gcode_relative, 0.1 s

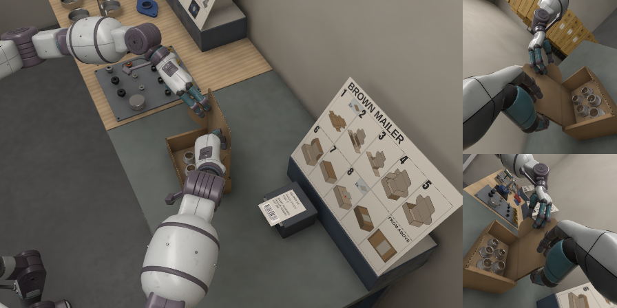R 773 -123 187, 45 24 -86, 28 88 39, 48, tips 21 23 153, 30 92 154, 6 91 154. L 794 79 187, 38 -32 -86, -11 91 -39, 48, tips 21 -23 153, 30 -92 155, 6 -91 154. Base. Camera 488 -785 1201, 26 53 -81, 90 -44 0

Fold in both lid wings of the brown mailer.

T1 G91 G1 X-1.3 Y3.8 Z0.2 A0.7 B-0.3 C-2.7 S47.5
T1 M100 (middle) -0.3 1.1 -0.3
T2 G91 G1 X-1.1 Y-3.4 Z0.3 A-0.6 B-0.3 C2.8 S46.2
